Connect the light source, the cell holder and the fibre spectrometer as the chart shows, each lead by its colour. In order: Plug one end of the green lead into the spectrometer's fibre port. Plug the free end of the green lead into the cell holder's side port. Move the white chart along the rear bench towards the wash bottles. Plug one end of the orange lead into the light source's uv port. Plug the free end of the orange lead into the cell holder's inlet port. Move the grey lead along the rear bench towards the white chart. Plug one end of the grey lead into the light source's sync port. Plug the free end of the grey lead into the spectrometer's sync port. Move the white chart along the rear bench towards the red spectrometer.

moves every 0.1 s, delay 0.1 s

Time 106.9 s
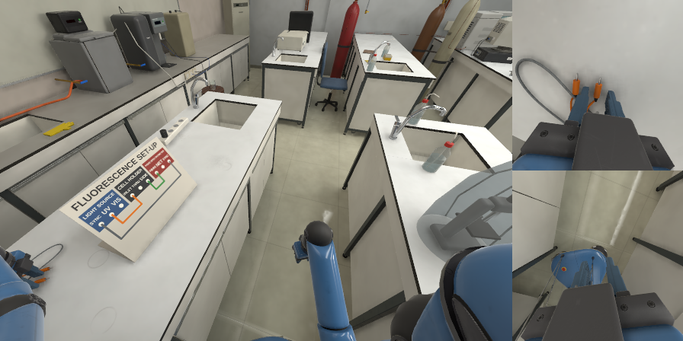C543 R543689322498599511598499520031e551659241 L310688302500600500536500407032e379620263 E489543

L500502500
hold
hold
L500501500500500500468
hold
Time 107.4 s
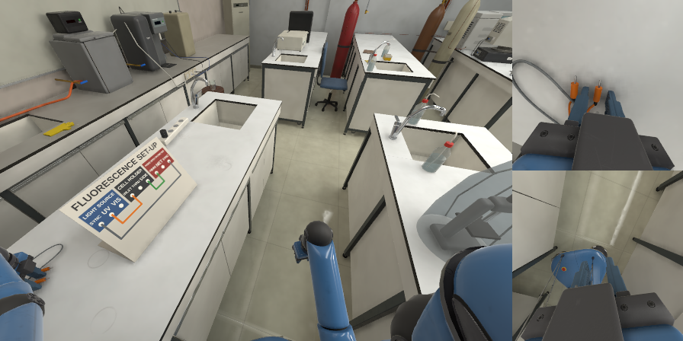C543 R543689322498599511598499520031e550658241 L310689302500600500536500407032e379620263 E489543

hold
hold
hold
hold
L500500501
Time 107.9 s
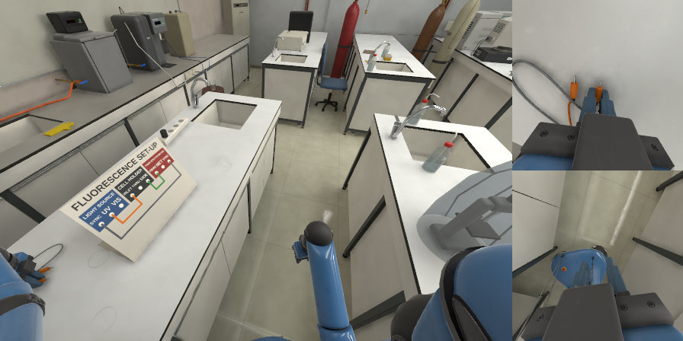C543 R543689322498599511598499520031e550659241 L310689302500600500536500407011e379620264 E489543

L500496501
L502490500
L508482499
L517478498
L528477497
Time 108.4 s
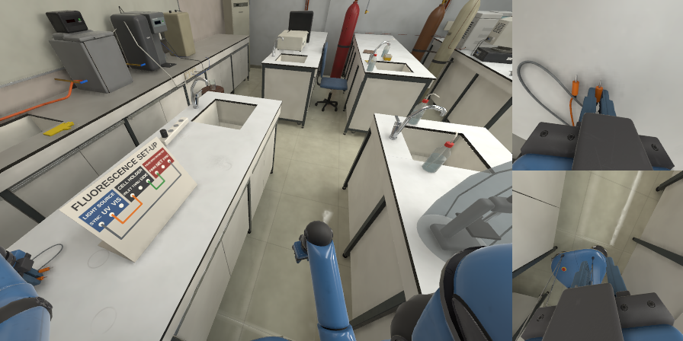C543 R543689322498599511598499520031e551658241 L314682302500600501536501407011e383626262 E489543

L539478495500499500500
L543479495502499503500
L544482496504499507500
L545488495506499508500
L547494494507500508500
